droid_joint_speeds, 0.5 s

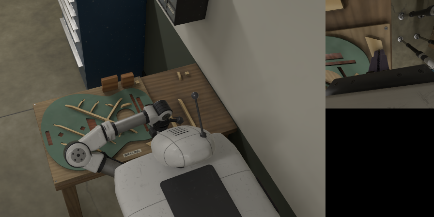R joints -64 111 55 143 50 92 -2, 460 -72 15, 0 0 -100, -99 -10 0, 3. Torso joints 455. Base. Camera -342 364 1404, 54 -30 -78, -40 -91 7

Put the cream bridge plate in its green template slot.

[-0.01, 0.00, -0.02, 0.02, -0.01, 0.00, -0.02, 0.94, 0.000, 0.000, 0.000, 0.000]
